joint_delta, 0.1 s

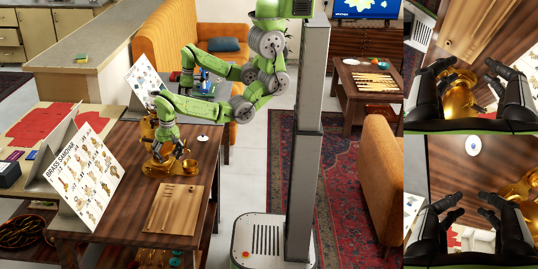R joints -9 -17 51 84 126 139 25, 501 -140 238, 16 1 -99, -34 94 -4, 27, tips 19 -22 147, 18 21 146, -18 21 146, -18 -21 147. L joints 26 -14 56 71 63 -144 -114, 471 352 221, 5 -8 -100, 84 55 0, 50, tips 18 33 147, 18 -33 147, -18 -33 147, -18 33 147. Torso joints 832. Base. Camera 102 1729 1111, 14 -86 -49, -99 -15 -2

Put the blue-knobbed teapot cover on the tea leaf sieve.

R519462400581581384629500t500500500i500500500m500500500r500500500 L500500500500499500500499t500500500i500500500m500500500r500500500
